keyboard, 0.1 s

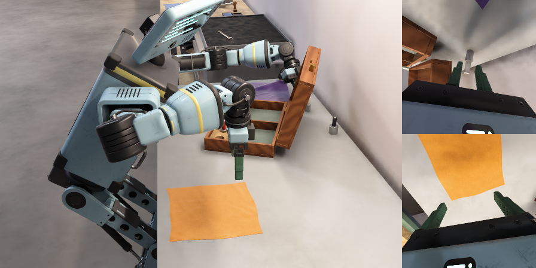R 75 631 1021, 0 100 0, -1 0 100, 110. L 408 730 1712, 27 70 -66, 92 0 38, 30. Base. Camera 794, -2 47 88, 100 4 0

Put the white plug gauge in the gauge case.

L> d3 f2 s7
